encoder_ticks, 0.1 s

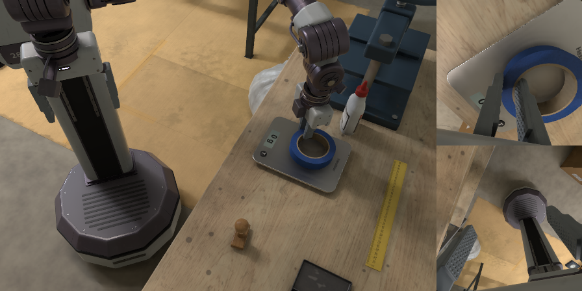R joints 137 -9 -100 77 -84 49 174, 439 86 323, 0 0 -100, 0 -100 0, 104. L joints 121 72 -136 79 -76 12 5, 424 576 45, 0 0 -100, 100 0 0, 18. Torso joints 744. Camera 966 178 854, -57 17 -80, 29 96 0
3607,1941,906,2919,1091,2604,4029,104,3425,2866,505,2948,1186,2184,2107,18,744

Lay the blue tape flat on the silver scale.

3607,1941,906,2920,1091,2604,4029,104,3423,2866,505,2948,1189,2183,2107,0,744
